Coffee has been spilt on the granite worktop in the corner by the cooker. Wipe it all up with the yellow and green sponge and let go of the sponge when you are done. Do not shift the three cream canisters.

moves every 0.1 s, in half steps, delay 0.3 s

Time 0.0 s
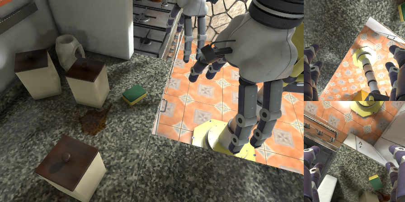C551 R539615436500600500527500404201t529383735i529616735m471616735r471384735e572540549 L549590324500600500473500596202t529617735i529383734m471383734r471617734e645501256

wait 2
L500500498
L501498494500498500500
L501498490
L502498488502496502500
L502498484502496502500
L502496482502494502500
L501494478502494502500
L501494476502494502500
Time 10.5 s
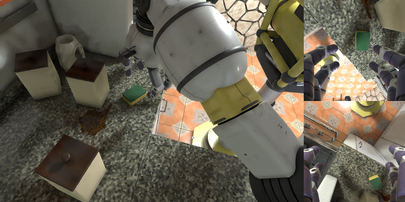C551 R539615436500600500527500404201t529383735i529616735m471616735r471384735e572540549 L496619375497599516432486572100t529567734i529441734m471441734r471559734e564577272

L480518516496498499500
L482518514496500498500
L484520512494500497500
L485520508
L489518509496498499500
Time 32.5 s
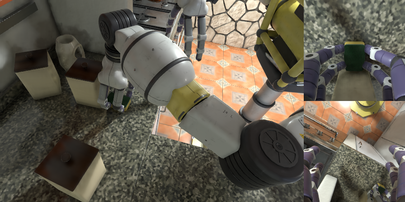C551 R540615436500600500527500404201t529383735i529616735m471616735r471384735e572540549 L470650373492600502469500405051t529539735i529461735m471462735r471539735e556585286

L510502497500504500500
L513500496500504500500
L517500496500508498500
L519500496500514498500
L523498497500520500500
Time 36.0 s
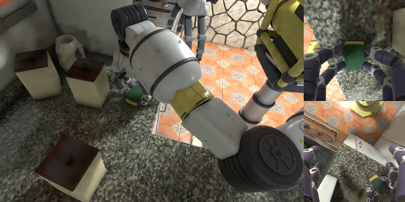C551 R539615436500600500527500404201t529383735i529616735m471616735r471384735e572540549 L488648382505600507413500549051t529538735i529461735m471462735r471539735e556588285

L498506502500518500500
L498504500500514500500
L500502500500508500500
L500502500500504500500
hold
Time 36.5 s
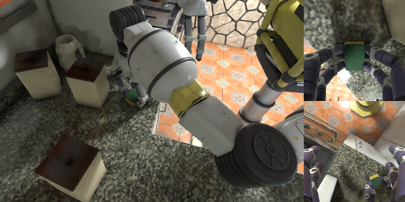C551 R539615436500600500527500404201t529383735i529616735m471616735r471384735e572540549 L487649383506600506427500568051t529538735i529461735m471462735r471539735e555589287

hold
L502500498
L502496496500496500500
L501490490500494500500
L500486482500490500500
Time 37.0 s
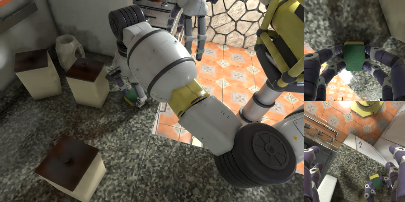C551 R539615436500600500527500404201t529383735i529616735m471616735r471384735e572540549 L487650383506600506430500571051t529538735i529461735m471462735r471539735e555589287

L502482470500488500500
L502480456500486500500
L496482439500486500500
L492488424498484500500e524488455
L485494413498480500500
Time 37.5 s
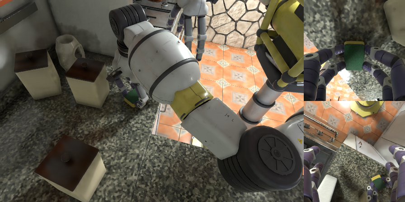C551 R539615436500600500527500404201t529383735i529616735m471616735r471384735e572540549 L488647379505600506425500566051t529538735i529461735m471462735r471539735e556588284

L479496409500480500500
L474502406500480498500
L469508411498480498500
L465512429496478499500
L461514443496478501500
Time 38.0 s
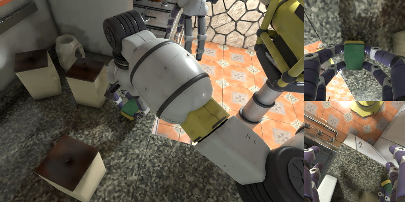C551 R540615436500600500527500404201t529383735i529616735m471616735r471384735e572540550 L485644360504600507415499553051t529538735i529461735m471462735r471539735e563586272

L461516459496480501500
L461518471498482502500
L464516483498484504500
L469514490498484504500
L474510499498486504500
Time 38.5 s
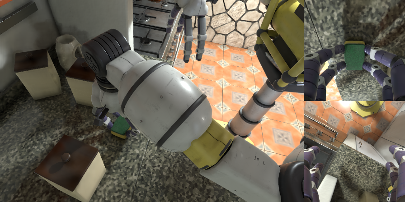C551 R539615436500600500527500404201t529383735i529616735m471616735r471384735e572540549 L476647341504600507407501536051t529538735i529461735m471462735r471539735e566588267

L480510501498490502500
L486510500498494502500
L490508501498496502500
hold
hold
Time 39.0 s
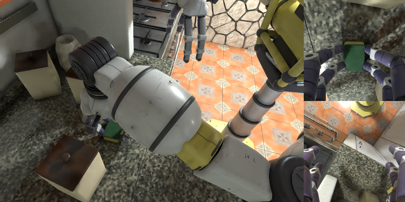C551 R540615436500600500527500404201t529383735i529616735m471616735r471384735e572540549 L469650338503600507403501524051t529538735i529461735m471462735r471538735e564588270

hold
hold
L488506502
L476506501
L469504502
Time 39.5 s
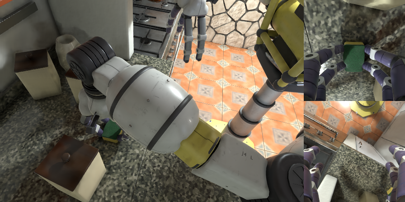C551 R540615436500600500527500404201t529383735i529616735m471616735r471384735e572540549 L468650338502600506402501522051t529538735i529461735m471461735r471538735e564588271

L469504504
L471504504
L469504504
L469504504
L471504504
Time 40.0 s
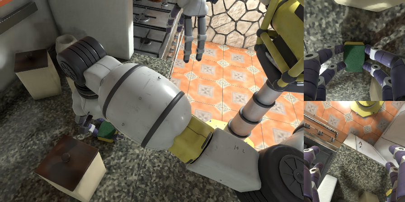C551 R540615436500600500527500404201t529383735i529616735m471616735r471384735e572540549 L463650338503600506402501522051t529538735i529461735m471461735r471538735e561588275

L473504505
L473504505
L473504505
L473504503
L475504505
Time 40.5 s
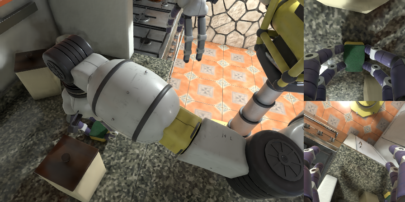C551 R540615436500600500527500404201t529383735i529616735m471616735r471384735e572540549 L456650339503600507403502522051t529538735i529461735m471461735r471538735e557587282

L475504505
L475504505
L475504505
L475504505
L475504507
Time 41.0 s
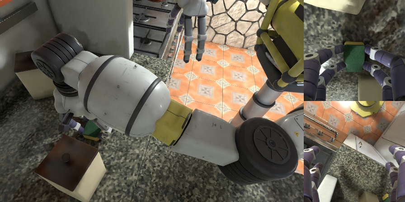C551 R540615436500600500527500404201t529383735i529616735m471616735r471384735e572540549 L449650340503600507403501522051t529538735i529461735m471461735r471538735e554586289

L477506507
L479506507
L479506507
L479504507
L481504508
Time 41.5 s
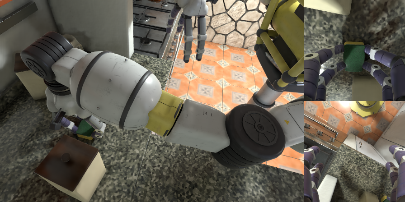C551 R540615436500600500527500404201t529383735i529616735m471616735r471384735e572540549 L443650341503600507402501522051t529538735i529461735m471461735r471538735e551585297

L481504508
L481504508
L481504508
L481504506
L483504506
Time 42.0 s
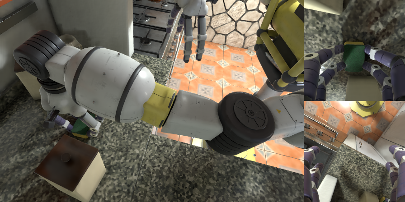C551 R540615436500600500527500404201t529383735i529616735m471616735r471384735e572540549 L439650342503600507402501522051t529538735i529461735m471461735r471538735e549584305

L485504508
L485504508
hold
hold
L498504502
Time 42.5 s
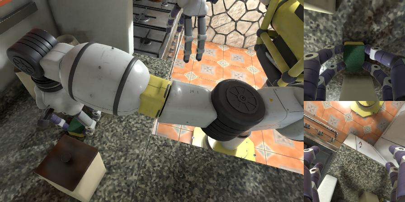C551 R540615436500600500527500404201t529383735i529616735m471616735r471384735e572540549 L435650343503600507402501522051t529538735i529461735m471461735r471538735e547583314

hold
L498504504
L497504510
L496504518
L495504524
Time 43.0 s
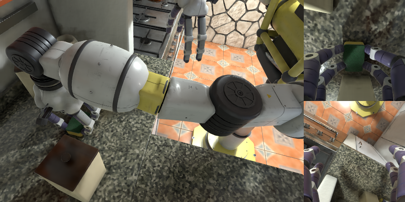C551 R540615436500600500527500404201t529383735i529616735m471616735r471384735e572540549 L434650344502600506402501522051t529538735i529461735m471461735r471538735e547583316

L497504524
L499504522
L499504522
L501504522
L503504523
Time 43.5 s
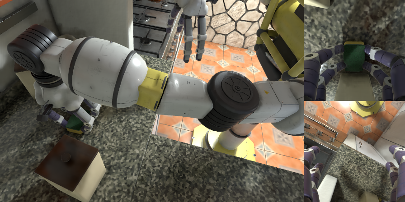C551 R540615436500600500527500404201t529383735i529616735m471616735r471384735e572540549 L433650347502600506402501522051t529538735i529461735m471461735r471538735e546582320

L506506519
L506506517
L508504515
L510504515
L513504512
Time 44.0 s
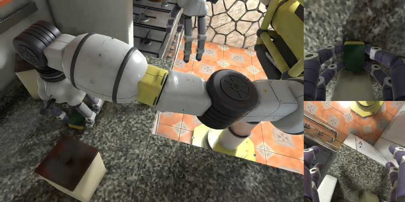C551 R540615436500600500527500404201t529383735i529616735m471616735r471384735e572540549 L433650352502600506402500522051t529538735i529461735m471461735r471538735e546583321

L513504506
L516504500
L520504499
L523504497
L523504495
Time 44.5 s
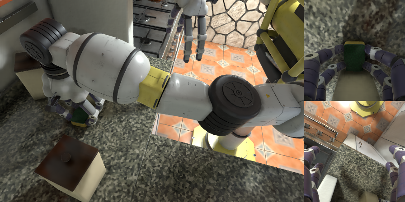C551 R539615436500600500527500404201t529383735i529616735m471616735r471384735e572540550 L436650354501600505402500522051t529538735i529461735m471462735r471538735e546583316

L521504497
L521504497
L521506497500500498500
L523506495
L523506497
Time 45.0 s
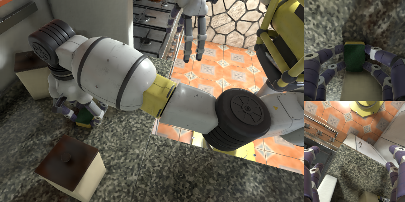C551 R539615436500600500527500404201t529383735i529616735m471616735r471384735e572540550 L440650353501600505402500522051t529539735i529461735m471462735r471539735e549584306

L521504497i500502500
L519506496502496496500
L519506496502490498500
L519506496500486498500
L519504496500484498500
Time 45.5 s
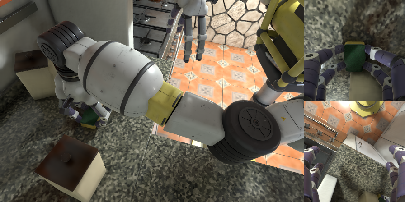C551 R540615436500600500527500404201t529383735i529616735m471616735r471384735e572540550 L445650353500600505402499522051t529539735i529461735m471462735r471539735e551585299

L516504498500484498500
L514504498500482498500
L514504500501482496500
L514504502501480496500
L514506502500478498500
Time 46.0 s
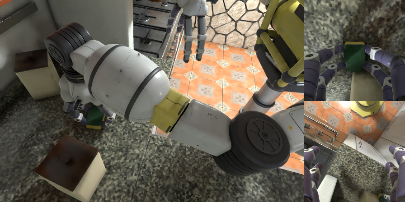C551 R539615436500600500527500404201t529383735i529616735m471616735r471384735e572540550 L450650352499600506400499509052t529539735i529461735m471462735r471539735e553586292

L514504502500478498500
L514504504500478498500
L515504506500476498500
L515504506500474498500
L515504506500474498500
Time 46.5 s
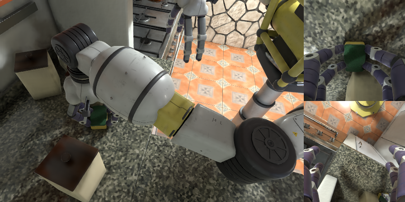C551 R540615436500600500527500404201t529383735i529616735m471616735r471384735e572540550 L453650351499600505401499489052t529539735i529461735m471462735r471539735e554587289

L513504506500474498500
L513504508500474498500e507496489
L513504508502474498500
L515504510502474498500
L515506510500474498500
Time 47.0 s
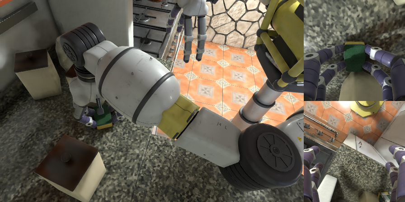C551 R539615436500600500527500404201t529383735i529616735m471616735r471384735e572540550 L456650353498600505406499466052t529539735i529461735m471462735r471539735e556587285

L515506512500472498500
L513504512500474498500
L513504512500474498500
L510504513500474498500
L510504513500474498500
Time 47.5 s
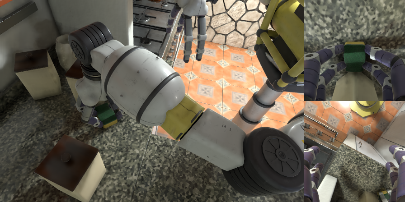C551 R539615436500600500527500404201t529383735i529616735m471616735r471384735e572540549 L459650355496600505417499444052t529539735i529461735m471462735r471539735e557587283

L510504513500476498500
L510504513500476498500
L508506513502476500500
L508506513502476500500
L508506513500478498500
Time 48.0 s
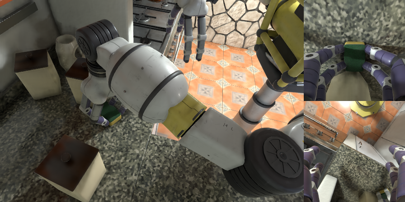C551 R539615436500600500527500404201t529383735i529616735m471616735r471384735e572540549 L462650357495600503433499426052t529539735i529461735m471462735r471539735e557587283

L508504517500480498500
L506504519500482498500
L506506517500482498500
L506506517500482498500
L508504517500484500500
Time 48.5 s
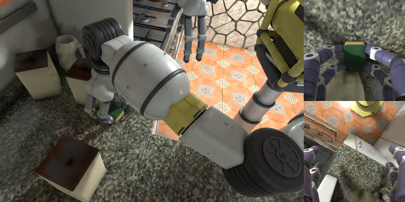C551 R539615436500600500527500404201t529383735i529616735m471616735r471384735e572540549 L464650360494600503451499413052t529539735i529461735m471462735r471539735e557587283

L508504519500486500500
L506506519500488498500
L506506519
L508504519
L510504519
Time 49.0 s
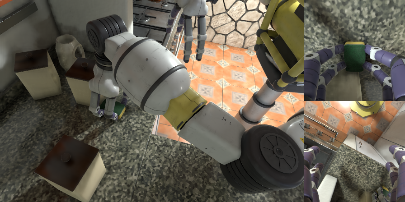C551 R540615436500600500527500404201t529383735i529616735m471616735r471384735e572540549 L465650364494600501465499406052t529539735i529461735m471462735r471539735e556586285

L510504519
L512506520
L512506520
L514506520
L512504518
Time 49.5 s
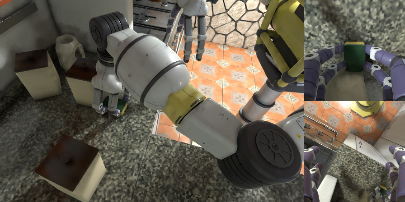C551 R540615436500600500527500404201t529383735i529616735m471616735r471384735e572540549 L466650368494600501468499405052t529539735i529461735m471462735r471539735e555586287

L512504514
L511504511
hold
L503506504
hold
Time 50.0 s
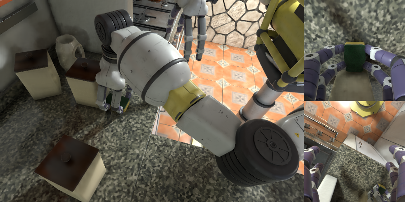C551 R539615436500600500527500404201t529383735i529616735m471616735r471384735e572540549 L469650372494600501468499405052t529539735i529461735m471462735r471539735e555586288

hold
L504504502
L506504503500502500500
L510504501500504500500
L514504498500506500500
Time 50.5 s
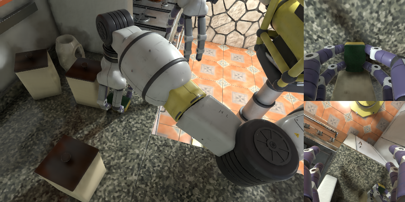C551 R540615436500600500527500404201t529383735i529616735m471616735r471384735e572540549 L470650373494600501468499405052t529539735i529461735m471462735r471539735e555586288

L519502496502510498500
L523502495502516498500
L525500495500520498500
L527500497500524498500
L527498497500530498500
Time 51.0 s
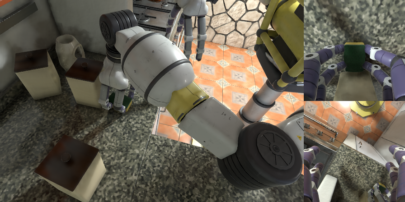C551 R539615436500600500527500404201t529383735i529616735m471616735r471384735e572540550 L472650372494600502464500407052t529539735i529461735m471462735r471539735e556587285

L527496495500534498500
L526492499500534498500
L524490501500534498500
L522490501500534500500
L520490501500534500500
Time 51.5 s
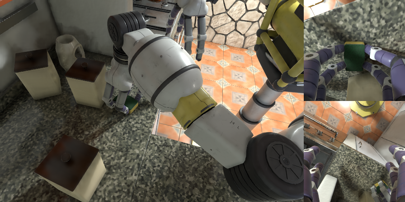C551 R539615436500600500527500404201t529383735i529616735m471616735r471384735e572540550 L478649371494600504443500418052t529539735i529461735m471462735r471539735e558587280

L520490505500536498500
L517488508500536498500e502488498
L515490510500534498500e500488502
L513490508500534498500e500494502
L511492509500532498500e497500506
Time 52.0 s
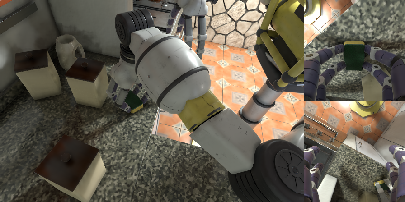C551 R540615436500600500527500404201t529383735i529616735m471616735r471384735e572540549 L484647372495600505420499440052t529539735i529461735m471462735r471539735e560587277

L509494511500534500500
L506494513500534500500
L506494513500534500500
L504498513502532498500
L502502514502534500500
